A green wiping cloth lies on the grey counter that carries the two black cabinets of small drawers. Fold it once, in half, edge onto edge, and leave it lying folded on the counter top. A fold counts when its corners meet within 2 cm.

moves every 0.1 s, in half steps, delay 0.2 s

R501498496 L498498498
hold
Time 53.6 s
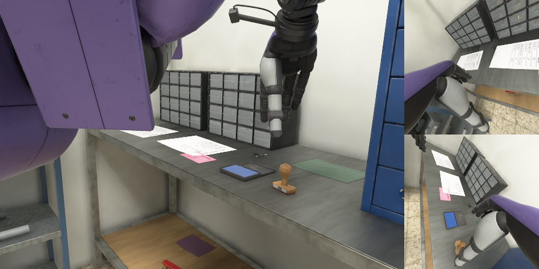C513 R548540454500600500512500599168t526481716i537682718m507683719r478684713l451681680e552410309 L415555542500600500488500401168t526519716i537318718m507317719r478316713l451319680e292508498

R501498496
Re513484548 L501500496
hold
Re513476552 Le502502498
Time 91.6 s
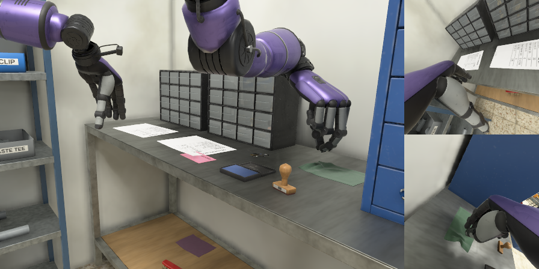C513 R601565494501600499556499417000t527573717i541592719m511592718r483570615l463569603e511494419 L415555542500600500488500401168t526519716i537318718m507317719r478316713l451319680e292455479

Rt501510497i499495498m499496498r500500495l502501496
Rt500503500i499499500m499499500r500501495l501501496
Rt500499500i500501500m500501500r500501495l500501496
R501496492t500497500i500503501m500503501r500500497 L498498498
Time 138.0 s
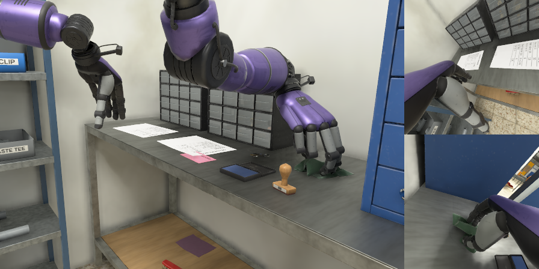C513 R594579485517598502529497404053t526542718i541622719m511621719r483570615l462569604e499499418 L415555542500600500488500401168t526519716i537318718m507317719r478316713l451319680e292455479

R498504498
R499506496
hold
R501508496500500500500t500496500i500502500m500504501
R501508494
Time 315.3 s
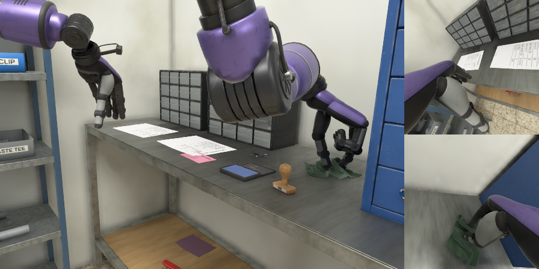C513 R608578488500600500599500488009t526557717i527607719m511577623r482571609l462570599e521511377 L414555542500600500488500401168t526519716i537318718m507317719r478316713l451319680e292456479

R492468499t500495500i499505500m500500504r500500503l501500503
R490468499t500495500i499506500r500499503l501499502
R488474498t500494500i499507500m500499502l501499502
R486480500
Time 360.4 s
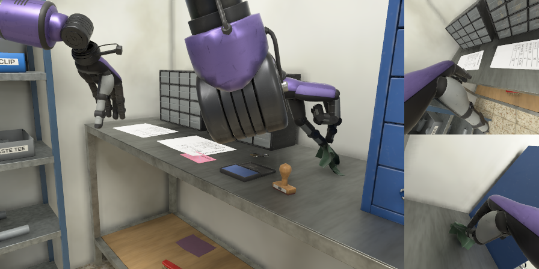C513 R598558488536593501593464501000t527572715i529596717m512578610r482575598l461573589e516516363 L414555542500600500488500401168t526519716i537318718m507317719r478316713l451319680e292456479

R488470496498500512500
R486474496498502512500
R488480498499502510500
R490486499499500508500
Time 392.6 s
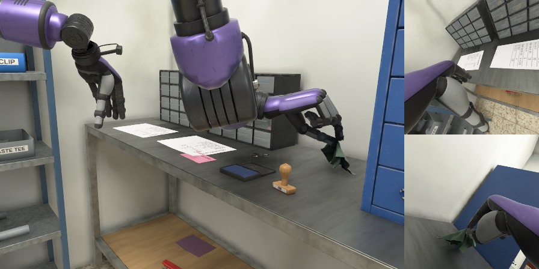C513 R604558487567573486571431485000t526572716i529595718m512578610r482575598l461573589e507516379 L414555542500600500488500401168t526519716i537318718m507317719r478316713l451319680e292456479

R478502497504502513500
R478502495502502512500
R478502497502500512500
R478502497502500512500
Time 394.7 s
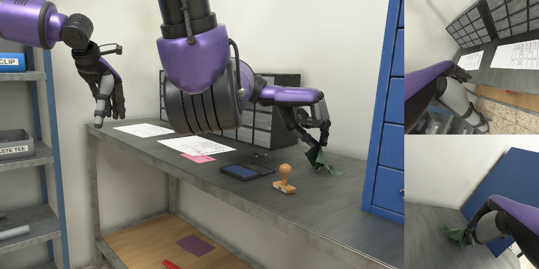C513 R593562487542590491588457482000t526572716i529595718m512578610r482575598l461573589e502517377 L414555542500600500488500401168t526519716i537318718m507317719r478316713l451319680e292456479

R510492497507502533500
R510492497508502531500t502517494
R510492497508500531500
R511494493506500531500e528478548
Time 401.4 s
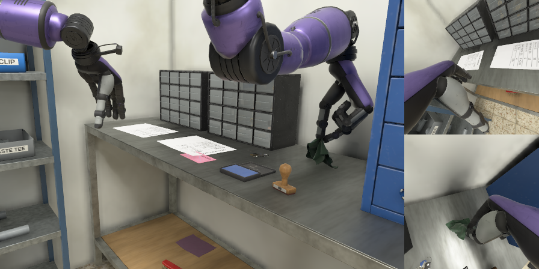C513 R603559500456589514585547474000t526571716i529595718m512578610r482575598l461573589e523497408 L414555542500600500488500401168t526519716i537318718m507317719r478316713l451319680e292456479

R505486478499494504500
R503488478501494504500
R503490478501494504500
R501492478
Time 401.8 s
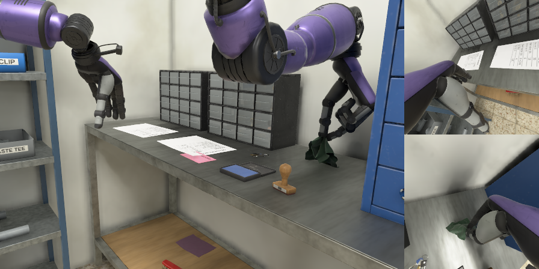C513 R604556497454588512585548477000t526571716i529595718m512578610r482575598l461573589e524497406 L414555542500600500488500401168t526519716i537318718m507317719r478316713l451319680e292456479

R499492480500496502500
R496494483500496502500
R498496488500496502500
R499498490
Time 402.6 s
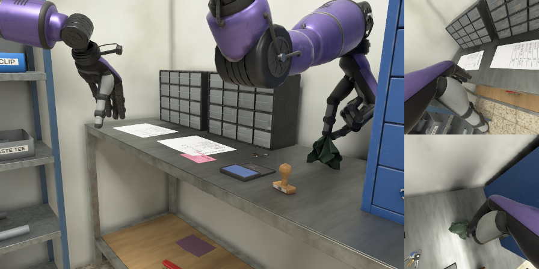C513 R604555491451587510585550482000t526571716i529595718m512578610r482575598l461573589e526499402 L415555542500600500488500401168t526519716i537318718m507317719r478316713l451319680e292456479

hold
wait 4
R496494497500498500500
R495490495500496500500
R491484495502494502500
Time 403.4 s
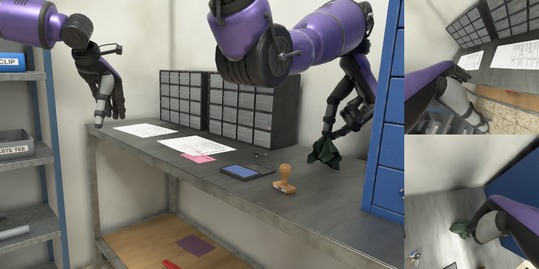C513 R604554491451587509585550483000t526571716i529595718m512578610r482575598l461573589e526499402 L414555542500600500488500401168t526519716i537318718m507317719r478316713l451319680e292456479

R487480494501492504500
R487478494501490504500
R487480494500490502500
R489482494499492504500
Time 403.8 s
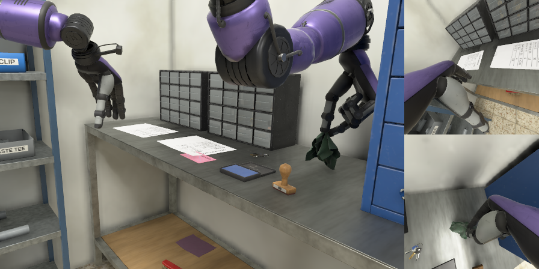C513 R602551490449586507585551488000t526571716i529595718m512578610r482575598l461573589e526499402 L414555542500600500488500401168t526519716i537318718m507317719r478316713l451319680e292456479

R490484497499492504500
R494486497
R494490497502496502500
hold
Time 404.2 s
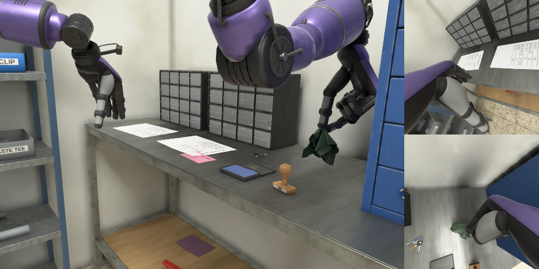C513 R600547489448585504585552492000t526571716i529595718m512578610r482575598l461573589e526499402 L414555542500600500488500401168t526519716i537318718m507317719r478316713l451319680e292456479

hold
R500498498500500502500
hold
hold
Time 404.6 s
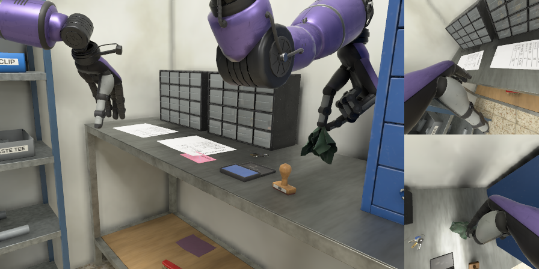C513 R599547489447585504585553493000t526571716i529595718m512578610r482575598l461573589e526499401 L414555542500600500488500401168t526519716i537318718m507317719r478316713l451319680e292456479

hold
R499498496
hold
hold
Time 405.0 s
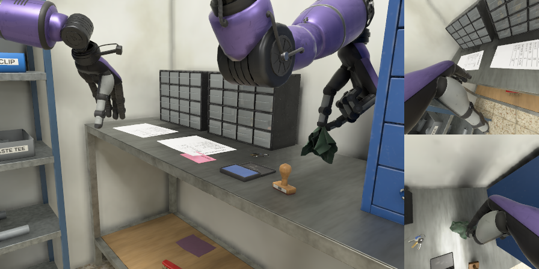C513 R599547489447585504585553493000t526571716i529595718m512578610r482575598l461573589e527499402 L414555542500600500488500401168t526519716i537318718m507317719r478316713l451319680e292456479

hold
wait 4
R498498498494500499500
R499498496486500496500
R499498496477498495500
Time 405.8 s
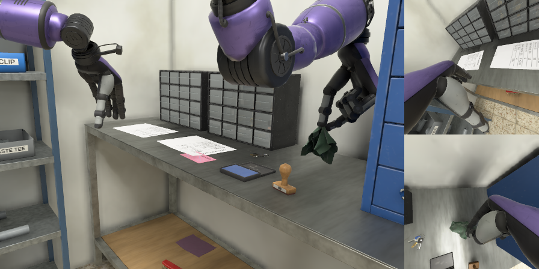C513 R599547489447585504585553493000t526571716i529595718m512578610r482575598l461573589e527499402 L414555542500600500488500401168t526519716i537318718m507317719r478316713l451319680e292456479

R499500496469498494500
R499498496467498491500
R499500494467496491500
R499500494467496491500
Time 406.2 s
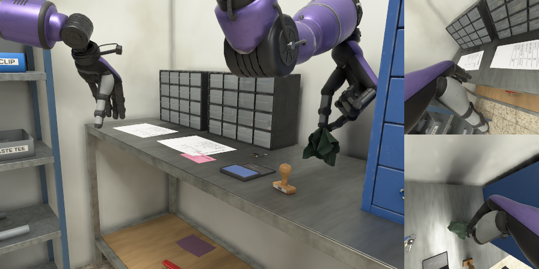C513 R599547487451586484587546482000t526571716i529595718m512578610r482575598l461573589e531493408 L415555542500600500488500401168t526519716i537318718m507317719r478316713l451319680e292456479

R497500494469496494500
R499500494477498495500
R499498494484498496500e494460554
R499498494494498497500
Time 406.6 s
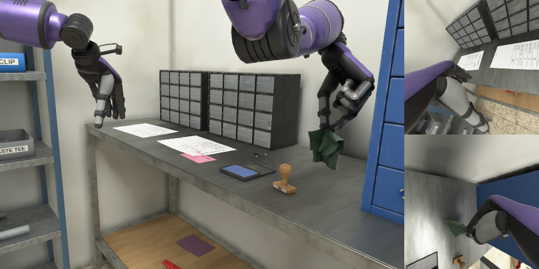C513 R599548485456582465589537475000t526571716i529595718m512578610r482575598l461573589e534486414 L414555542500600500488500401168t526519716i537318718m507317719r478316713l451319680e292456479

R496498497500498498500
R499498496
hold
hold
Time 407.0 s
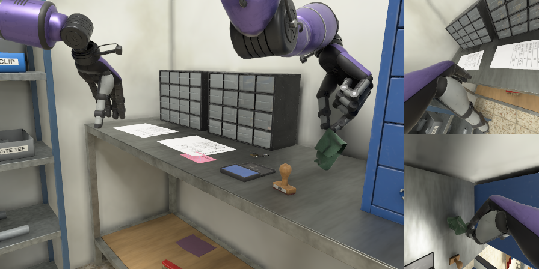C513 R600547484457581460590535474000t526571716i529595718m512578610r482575598l461573589e533484418 L414555542500600500488500401168t526519716i537318718m507317719r478316713l451319680e292456479

hold
hold
hold
hold
R504498499502500498500
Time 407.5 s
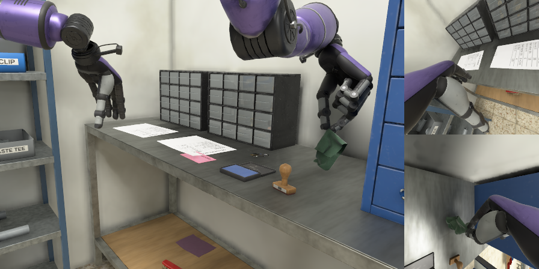C513 R600548484457581460590535474000t526571716i529595718m512578610r482575598l461573589e533485418 L414555542500600500488500401168t526519716i537318718m507317719r478316713l451319680e292456479

R510496499505498495500
R516496498507496491500
R520496499510496489500
R526498500512494488500
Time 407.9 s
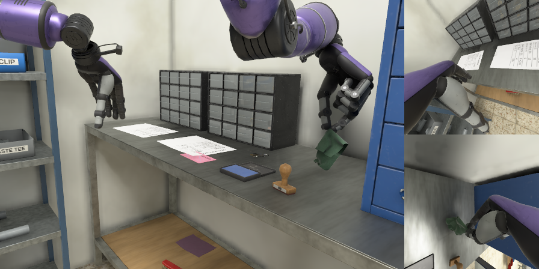C513 R601548485459583461591533475000t526571716i529595718m512578610r482575598l461573589e533485417 L414555542500600500488500401168t526519716i537318718m507317719r478316713l451319680e292456479

R530498500514494486500
R535500499514494484500
R535500499515494482500
R533502499515492482500
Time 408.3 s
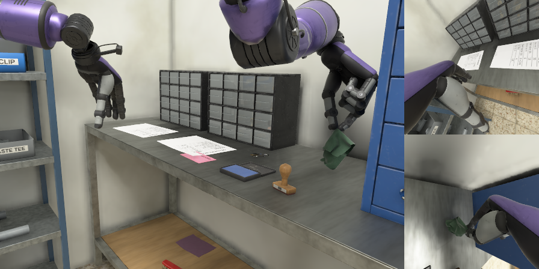C513 R607548486469589467595527482000t526571716i529595718m512578610r482575598l461573589e532490411 L414555542500600500488500401168t526519716i537318718m507317719r478316713l451319680e292456479

R533504499515492482500
R533508499514494484500
R533508499514494484500
R527512498514494486500
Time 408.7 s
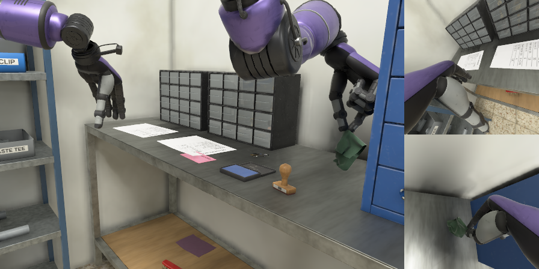C513 R616549487482595475598516490000t526571716i529595718m512578610r482575598l461573589e532495403 L414555542500600500488500401168t526519716i537318718m507317719r478316713l451319680e292456479

R519512497512496486500
R511512495510496489500
R505510497507498491500
R494508497505500495500
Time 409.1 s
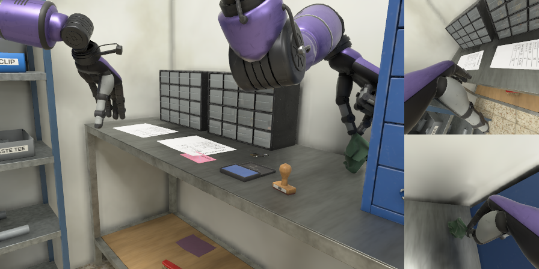C513 R622551488493598483600507495000t526571716i529595718m512578610r482575598l461573589e531500395 L414555542500600500488500401168t526519716i537318718m507317719r478316713l451319680e292456479

R484506498501500494500
R476506499499498492500
R470506498500498488500
R468508498500498488500
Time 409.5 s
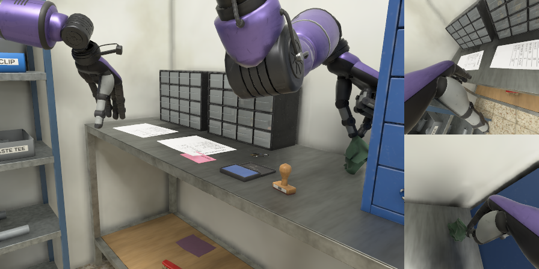C513 R622553488499599487600501497000t526572716i529595718m512578610r482575598l461573589e527504390 L415555542500600500488500401168t526519716i537318718m507317719r478316713l451319680e292456479

R468508496499498490500
R468508498499500490500
R468510498497500490500
R470510498497498490500
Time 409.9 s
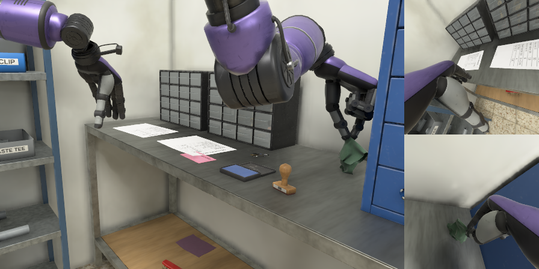C513 R617554488507599487600493498000t526572716i529595718m512578610r482575598l461573589e523507386 L414555542500600500488500401168t526519716i537318718m507317719r478316713l451319680e292456479

R470508498499498492500
R468508498499498492500
R468508498499498490500
R470508498499500490500
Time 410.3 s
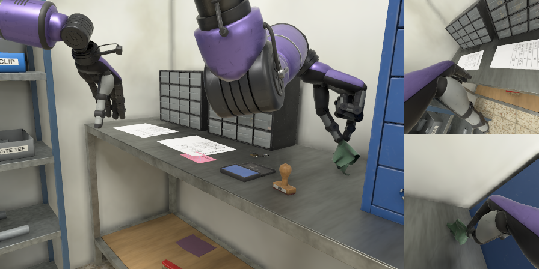C513 R611556488515598486599484499000t526572716i529595718m512578610r482575598l461573589e519511382 L414555542500600500488500401168t526519716i537318718m507317719r478316713l451319680e292456479

R470510498499500490500
R470510498499498490500
R468510498497498490500i503483494
R470510496499498490500
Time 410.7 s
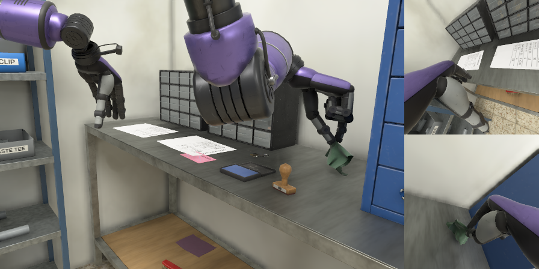C513 R605558488524596487597476500000t526572716i529595718m512578610r482575598l461573589e514513379 L414555542500600500488500401168t526519716i537318718m507317719r478316713l451319680e292456479

R470508498499498492500
R474508496499500494500e493496519
R482504497499500496500
R492502497t502518494
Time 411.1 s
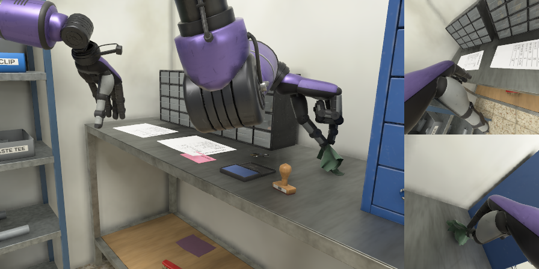C513 R599560488532594487595468502000t526572716i529595718m512578610r482575598l461573589e510516376 L414555542500600500488500401168t526519716i537318718m507317719r478316713l451319680e292456479

hold
hold
hold
Ri503482493
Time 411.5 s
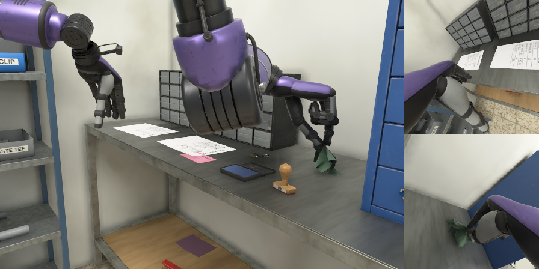C513 R597561488534593486594466502000t526572716i529595718m512578610r482575598l461573589e509516375 L414555542500600500488500401168t526519716i537318718m507317719r478316713l451319680e292456479

hold
hold
hold
R496502501501500496500
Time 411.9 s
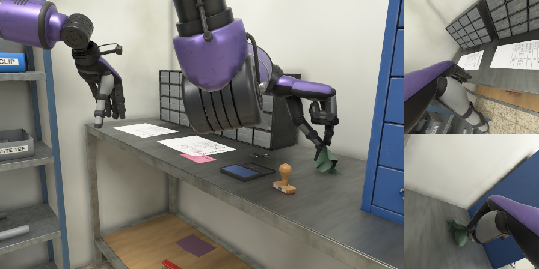C513 R597561488534593486594466502000t526572716i529595718m512578610r482575598l461573589e510516375 L414555542500600500488500401168t526519716i537318718m507317719r478316713l451319680e292456479

R491506505501500494500
R487508508499500490500
R484508510500500488500
R484508512500500488500
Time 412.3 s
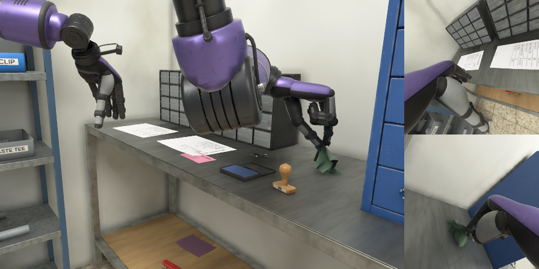C513 R596561489536592486593464502000t526572716i529595718m512578610r482575598l461573589e509516375 L414555542500600500488500401168t526519716i537318718m507317719r478316713l451319680e292456479

R484506514500500488500
R484504514500502488500
R482506514500502488500
R482504514500500488500
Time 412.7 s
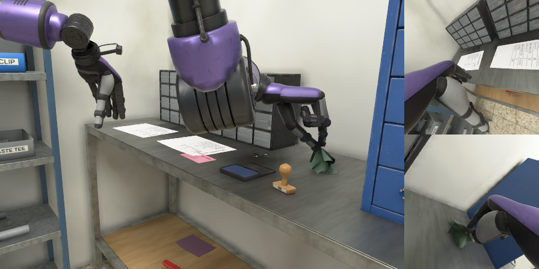C513 R593563492545588485589455502000t526572716i529595718m512578610r482575598l461573589e506516378 L414555542500600500488500401168t526519716i537318718m507317719r478316713l451319680e292456479

R482504514499500490500
R486502510499500492500
R491500507501498494500
R495498503500498498500
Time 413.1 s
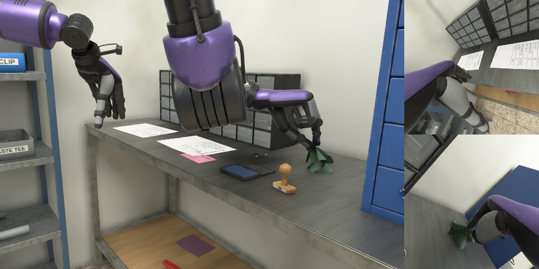C513 R590564495552584484585447501000t526572716i529595718m512578610r482575598l461573589e504516381 L414555542500600500488500401168t526519716i537318718m507317719r478316713l451319680e292456479

hold
hold
hold
hold
